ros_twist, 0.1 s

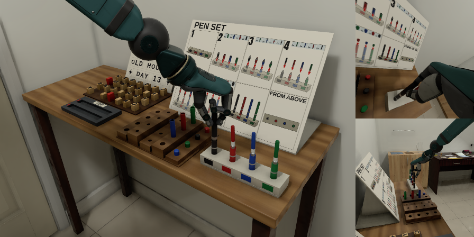R 655 -207 922, 8 3 -100, 91 -42 6, 0, tips 16 36 124, 16 57 126, 7 44 65. Camera 322 -692 1257, 39 78 -48, 88 -48 -7

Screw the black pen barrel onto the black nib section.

twist: {linear: {x: -0.001, y: 0.008, z: -0.007}, angular: {x: 0.00, y: 0.00, z: 0.00}}
gripper: {position: 0.000}
thumb: {thumb_x: -0.002, thumb_y: -0.014, thumb_z: 0.008}
index: {index_x: 0.000, index_y: 0.000, index_z: 0.000}
middle: {middle_x: 0.000, middle_y: 0.000, middle_z: 0.000}
